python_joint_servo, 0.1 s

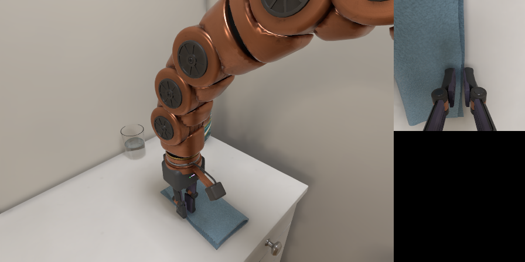R joints -52 14 5 21 -9 18 11, 425 412 887, 0 -1 -100, -65 76 -1, 10. Torso joints 583. Camera 42 389 1326, 84 0 -54, -1 -100 -1
arm.servo_j([-0.913, 0.244, 0.079, 0.362, -0.148, 0.322, 0.184])
arm.gripper.move(0.010)
torso.move(0.583)

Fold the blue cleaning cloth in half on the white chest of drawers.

arm.servo_j([-0.912, 0.243, 0.080, 0.363, -0.149, 0.321, 0.183])
arm.gripper.move(0.020)
